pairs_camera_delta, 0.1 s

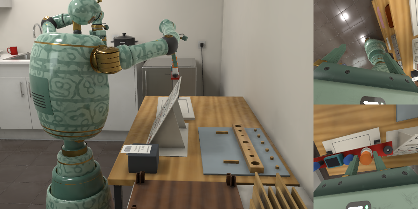R 106 -229 1841, 23 94 27, -4 28 -96, 41. L -353 -328 1972, 2 96 28, 71 18 -68, 110. Base. Camera 609, -2 -96 -28

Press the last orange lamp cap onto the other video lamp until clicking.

R: position x=-2 y=-19 z=-7 | L: position x=+0 y=+0 z=+0
